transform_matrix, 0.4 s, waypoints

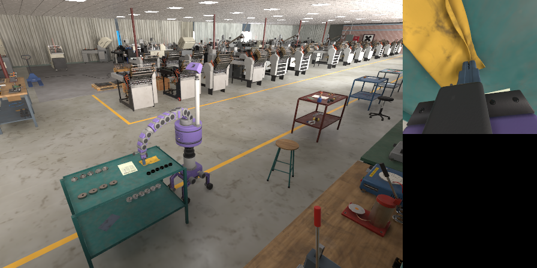R 701 111 14, 0 -2 -100, 31 95 -2, 1. Base. Camera 1516 1916 1256, -61 -67 -43, -74 67 0
matrix: -0.951 0.310 -0.003 0.701 0.310 0.950 -0.023 0.111 -0.004 -0.023 -1.000 0.014; gripper: 0.001
base: 0.000 0.000 0.000

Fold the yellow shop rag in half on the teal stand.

matrix: -0.951 0.310 -0.011 0.700 0.310 0.950 -0.030 0.111 0.001 -0.032 -0.999 0.016; gripper: 0.000
